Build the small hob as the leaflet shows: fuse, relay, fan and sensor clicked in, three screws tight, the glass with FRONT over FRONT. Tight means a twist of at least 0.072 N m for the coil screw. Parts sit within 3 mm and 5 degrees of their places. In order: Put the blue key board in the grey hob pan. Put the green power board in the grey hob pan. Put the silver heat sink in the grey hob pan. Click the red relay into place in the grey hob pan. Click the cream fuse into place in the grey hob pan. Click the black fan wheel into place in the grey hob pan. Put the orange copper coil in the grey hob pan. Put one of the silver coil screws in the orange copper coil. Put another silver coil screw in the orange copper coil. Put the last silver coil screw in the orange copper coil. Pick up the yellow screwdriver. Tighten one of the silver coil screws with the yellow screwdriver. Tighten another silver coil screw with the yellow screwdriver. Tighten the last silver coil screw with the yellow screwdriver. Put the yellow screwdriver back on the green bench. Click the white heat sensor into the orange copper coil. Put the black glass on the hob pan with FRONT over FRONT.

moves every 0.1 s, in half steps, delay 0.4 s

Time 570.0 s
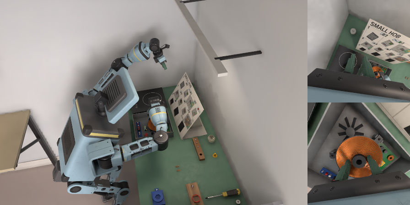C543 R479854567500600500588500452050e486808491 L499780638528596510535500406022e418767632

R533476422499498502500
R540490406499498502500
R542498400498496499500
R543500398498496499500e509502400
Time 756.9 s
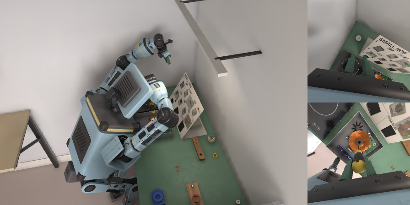C543 R477804558500600499594500466031e501761487 L506780653526596512544500410022e426767640

R549496406e502518403
R549496406e499524406
R549496406e495530409
R551496406e491534414
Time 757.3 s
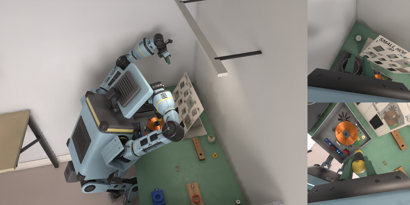C543 R488803538499600499594500466031e505765466 L506780653526596512544500410022e426767640

R556498411e486532420
R560498415e483530428
R562498422e484530441
R560498432e484524452
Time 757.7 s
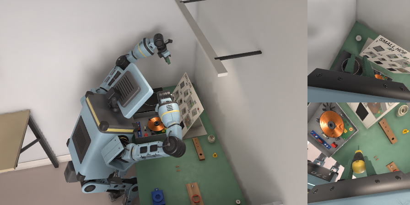C543 R499803517499600499594500466031e504772445 L506780653526596512544500410022e426767640

R554498445
R544498458
R531500474
R520498484
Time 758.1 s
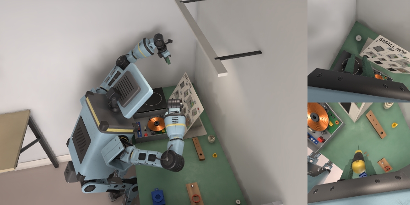C543 R511803500499600499594501466031e501778431 L506780653526596512544500410022e426767640

hold
R503500499
hold
R500500500
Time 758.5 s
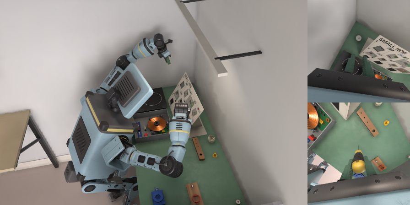C543 R519803493499600499594500466031e499780427 L506780653526596512544500410022e426767640

hold
B502495496
B504487490
B506479483
B508473479
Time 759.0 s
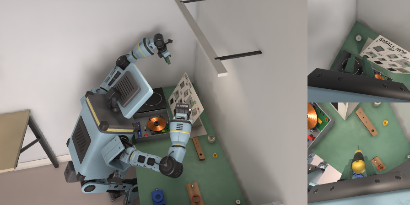C543 R519803492499600499594500466031e499781427 L506780653526596512544500410022e426767640

B509471478
B508474479
B506479483
B504487489
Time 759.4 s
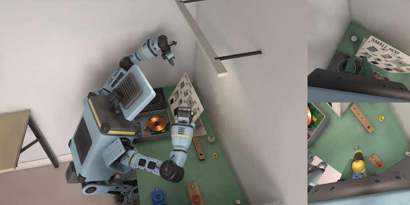C543 R523803480499600499592500462031e501781416 L517780641527596511539500408022e437767632

hold
hold
hold
hold
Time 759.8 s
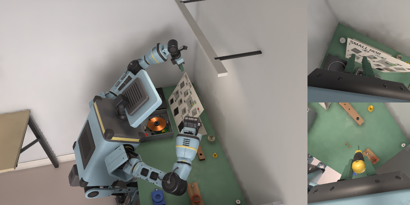C543 R528803466499600499590500457031e502781403 L531780627527596510535500406022e449767622

hold
hold
hold
R499500502500500500507
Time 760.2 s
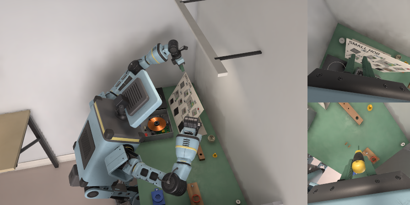C543 R528803466499600499590500457031e502781403 L530780628528596510535500406022e449767622

R500502500
R502510494500502500500
R506516487500506500500
R514512469500516500500
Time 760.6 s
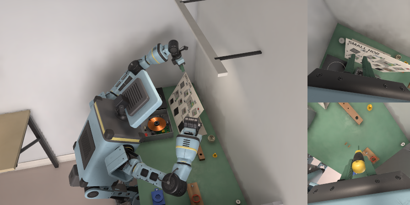C543 R528803466499600499590500457031e502781403 L530780627528596510535500406022e449767622

R522502450500526500500
R529494436500532500500e476504471
R533492429498536499500e470496469
R532492426498538499500e467492471
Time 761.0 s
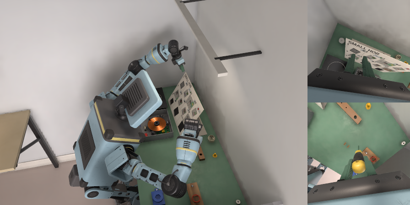C543 R529805463499600499588500452031e501783401 L530780627528596510535500406022e449767622

R532494426500538500500e469492473
R534492427501538498500e473492479
R535494429499538497500e476494482
R533502435499536497500e485502487
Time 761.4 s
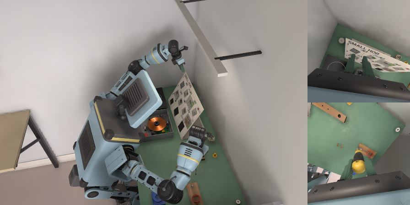C543 R536804448499600499572500431031e495783394 L530780627528596510535500406022e449767622

R522506457500526500500
R508504482500512500500
R501500498
hold
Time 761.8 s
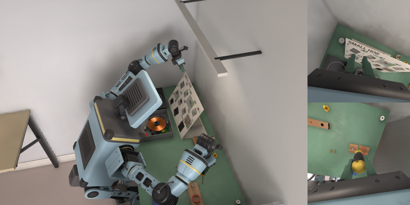C543 R543804433499600500550500413031e490782390 L530780627528596510535500406022e449767622

hold
R501514498500506500500
R502528494500516500500e499524491
R503544490500524500500e498538487
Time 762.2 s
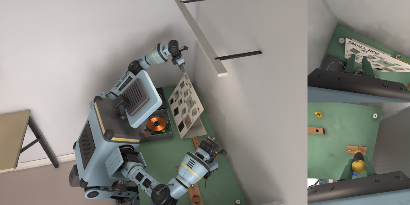C543 R544804431499600500545500411031e489783390 L530780627528596510535500406022e449767622

R503556490501530498500e496538486
R504556489501532498500e492536485
R503550490501528498500
R502538494500520500500
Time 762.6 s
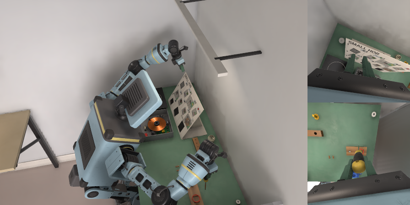C543 R544810429499600500535500406031e489787388 L530780627528596510535500406022e449767622

R501528496500514500500
R503522499
R506520500
R527514502
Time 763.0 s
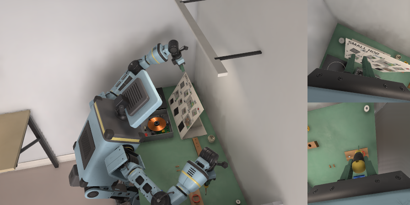C543 R545821427500600500515500401031e488793386 L530780627528596510535500406022e449767622

R550510507
R572518512
R584528512
R585540510501500498507
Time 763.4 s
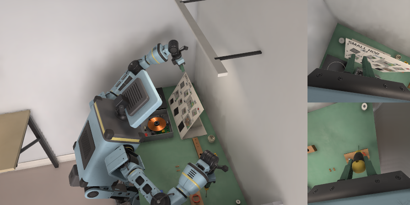C543 R547824427500600500512500401032e489794386 L530780627528596510535500406022e449767622

R580548511e544492547
R574556511
R569558507
R561566507
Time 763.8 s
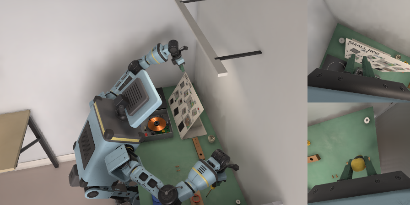C543 R564828429499600499512499401032e499791396 L530780627528596510535500406022e449767622

R554572507
R544576506
R536574505
R526564504501498498500
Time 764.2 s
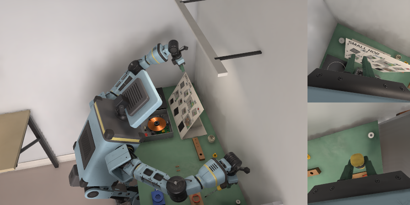C543 R579841431499600500512500401032e507793406 L530780627528596510535500406022e449767622

R516552503
R510538501e507508511
R506524500
R504510501
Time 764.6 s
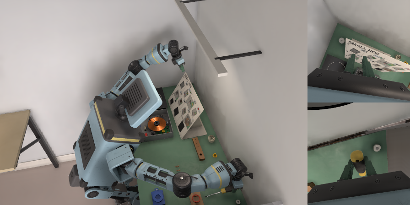C543 R586856432499600500512500401032e513799413 L530780627527596510535500406022e449767622

hold
hold
hold
R500504500500500500490
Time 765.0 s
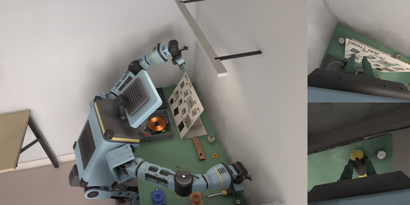C543 R588862432499600500512500401032e514801415 L530780627528596510535500406022e449767622

R500508500500500500514
hold
hold
hold
R500496500
